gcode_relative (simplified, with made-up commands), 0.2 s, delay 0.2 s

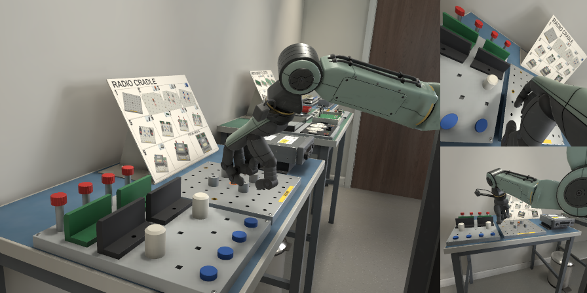R 363 -205 898, -14 9 -99, 29 -95 -13, 20, tips 22 28 129, 23 82 130, 8 53 89, -13 48 80. Base. Camera 737 384 1157, -44 -87 -24, -90 44 5

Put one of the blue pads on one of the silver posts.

G91 G1 X6.1 Y14.3 Z-4.6 A-2.1 B-2.4 C-6.0 S17.2
M100 (thumb) 0.0 1.2 0.1
M100 (index) 0.1 1.2 -0.1
M100 (middle) -0.1 -1.2 0.3
M100 (ring) 0.0 0.0 1.7
